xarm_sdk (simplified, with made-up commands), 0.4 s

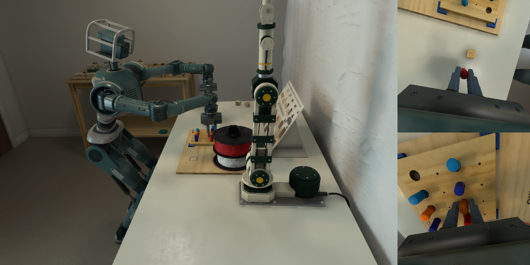R 568 -143 48, 0 -1 -100, 100 1 0, 25. L 532 149 123, 1 -34 -94, -100 0 -1, 16. Base. Camera 692 -1630 786, -12 89 -44, 99 10 -6
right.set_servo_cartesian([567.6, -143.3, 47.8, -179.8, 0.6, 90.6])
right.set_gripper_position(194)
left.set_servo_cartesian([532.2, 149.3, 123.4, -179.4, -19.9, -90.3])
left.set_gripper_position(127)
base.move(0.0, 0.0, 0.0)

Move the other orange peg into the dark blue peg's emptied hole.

right.set_servo_cartesian([567.6, -143.4, 48.4, -179.8, 0.5, 90.6])
right.set_gripper_position(0)
left.set_gripper_position(3)
base.move(-0.1, 0.2, 0.0)
